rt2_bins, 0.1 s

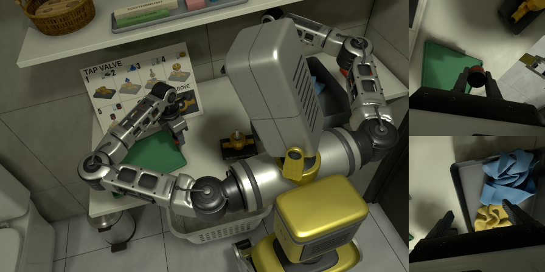R 558 -188 160, 0 0 -100, 0 -100 0, 110. L 398 237 125, 0 -1 -100, -96 -30 0, 35. Base. Camera -316 257 931, 64 -10 -76, -31 -94 -14

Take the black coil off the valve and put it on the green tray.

0 128 128 128 128 128 128 0 129 136 116 130 128 107 198 128 128 128
